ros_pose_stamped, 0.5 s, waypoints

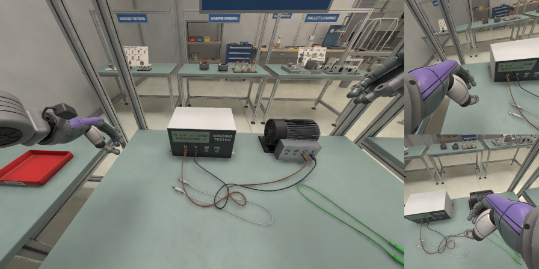R 412 -291 420, -1 56 -83, 87 -40 -28, 23, tips 15 28 125, 24 66 125, 6 65 125, -10 40 66. L 432 275 241, 13 -35 -93, -94 -34 0, 23, tips 15 -27 124, 24 -65 125, 6 -66 125, -10 -40 66. Base. Camera 152 4 522, 78 4 -63, 5 -100 0
right_pose: {position: {x: 0.4119, y: -0.2911, z: 0.4195}, orientation: {x: -0.825, y: -0.485, z: -0.143, w: 0.252}}
right_gripper: {position: 0.0231}
right_thumb: {thumb_x: 0.0151, thumb_y: 0.0276, thumb_z: 0.1247}
right_index: {index_x: 0.0238, index_y: 0.0660, index_z: 0.1249}
right_middle: {middle_x: 0.0065, middle_y: 0.0654, middle_z: 0.1254}
right_ring: {ring_x: -0.0099, ring_y: 0.0400, ring_z: 0.0664}
left_pose: {position: {x: 0.4322, y: 0.2752, z: 0.2406}, orientation: {x: 0.804, y: -0.563, z: 0.155, w: 0.110}}
left_gripper: {position: 0.0233}
left_thumb: {thumb_x: 0.0150, thumb_y: -0.0274, thumb_z: 0.1243}
left_index: {index_x: 0.0238, index_y: -0.0655, index_z: 0.1250}
left_middle: {middle_x: 0.0063, middle_y: -0.0659, middle_z: 0.1249}
left_ring: {ring_x: -0.0098, ring_y: -0.0403, ring_z: 0.0661}
base: {forward: 0.0000, left: 0.0000, turn_left: 0.000}

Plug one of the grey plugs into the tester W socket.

right_pose: {position: {x: 0.3975, y: -0.2485, z: 0.3368}, orientation: {x: -0.774, y: -0.327, z: -0.155, w: 0.520}}
right_gripper: {position: 0.0228}
right_thumb: {thumb_x: 0.0151, thumb_y: 0.0278, thumb_z: 0.1247}
right_index: {index_x: 0.0238, index_y: 0.0658, index_z: 0.1247}
right_middle: {middle_x: 0.0065, middle_y: 0.0656, middle_z: 0.1254}
right_ring: {ring_x: -0.0104, ring_y: 0.0402, ring_z: 0.0659}
left_pose: {position: {x: 0.4324, y: 0.2752, z: 0.2406}, orientation: {x: 0.804, y: -0.563, z: 0.155, w: 0.110}}
left_gripper: {position: 0.0237}
left_thumb: {thumb_x: 0.0148, thumb_y: -0.0273, thumb_z: 0.1248}
left_middle: {middle_x: 0.0065, middle_y: -0.0668, middle_z: 0.1255}
left_ring: {ring_x: -0.0098, ring_y: -0.0404, ring_z: 0.0657}
base: {forward: 0.0001, left: -0.0002, turn_left: 0.000}
